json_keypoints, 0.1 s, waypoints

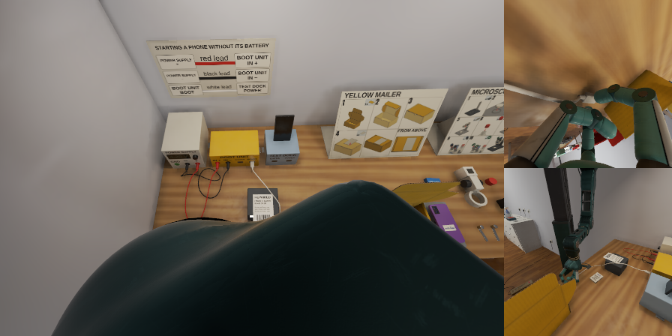R -51 -388 8, -23 -50 -83, -34 -76 55, 28, tips 0 29 103, 17 10 137, -16 9 137. Base. Head -42 62. Camera 78 -43 848, 35 -31 -88, -67 -74 0
{"arm": {"points": [-23.5, -327.4, 107.4, -42.9, -369.7, -5.7, -59.3, -406.2, 21.0], "thumb": [0.0, 28.9, 103.5], "index": [16.6, 9.6, 136.6], "middle": [-16.4, 9.5, 136.6]}, "base": [0.0, 0.0, 0.000], "head": [-0.732, 1.081]}

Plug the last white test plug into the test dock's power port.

{"arm": {"points": [-22.2, -328.6, 98.9, -41.9, -370.8, -14.3, -58.5, -407.2, 12.4], "thumb": [0.0, 28.9, 105.4], "index": [16.5, 9.8, 136.7], "middle": [-16.5, 9.8, 136.7]}, "base": [0.3, 0.0, 0.000], "head": [-0.729, 1.081]}
